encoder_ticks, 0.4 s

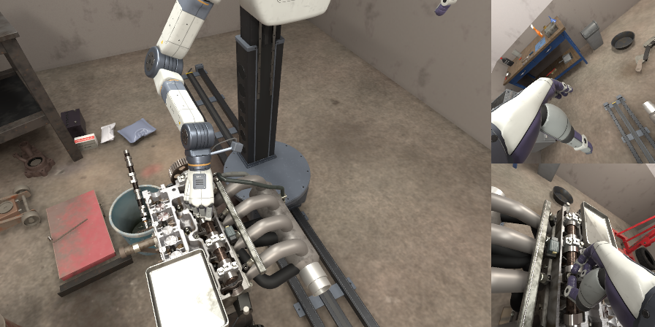R joints -16 32 6 101 15 -53 31, 433 -444 740, 1 1 -100, 91 -41 0, 0, tips 18 35 106, 19 55 108, 7 43 67, -9 40 60, -21 40 54. L joints 88 3 -49 77 40 -110 50, 624 -13 1259, 0 0 -100, -100 0 0, 96, tips 15 12 123, 21 -106 124, 4 -106 125, -13 -107 122, -28 -104 102. Torso joints 750. Base. Camera 920 -563 1474, -61 29 -74, 44 90 -1
1870,2415,2121,3194,2220,1441,2401,0,18,35,106,19,55,108,7,43,67,-9,40,60,-21,40,54,3054,2082,1494,2922,2506,800,2614,96,15,12,123,21,-106,124,4,-106,125,-13,-107,122,-28,-104,102,750,0,0,2048

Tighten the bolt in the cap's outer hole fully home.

1928,2270,2156,3204,1984,1288,2588,0,19,43,102,21,47,103,7,43,64,-10,41,57,-21,41,52,3054,2081,1493,2922,2506,800,2615,96,15,12,123,21,-106,124,4,-106,125,-13,-107,122,-28,-104,102,750,0,0,2048
